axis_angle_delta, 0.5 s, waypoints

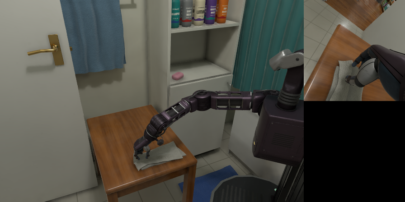R 586 142 558, -8 -5 -100, 88 47 -9, 15, tips 12 20 104, 13 59 105, 5 36 62, -9 33 56, -18 33 49. Camera 239 829 1299, 34 -80 -49, -92 -38 -2

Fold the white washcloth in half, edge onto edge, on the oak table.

position: -10.6 -8.3 -0.2; rotation: 0.13 -0.36 -0.93 34.6; gripper: 1.4; thumb: 0.0 -0.1 0.0; index: 0.0 0.0 0.0; middle: 0.0 0.0 0.0; little: 0.0 0.0 0.0
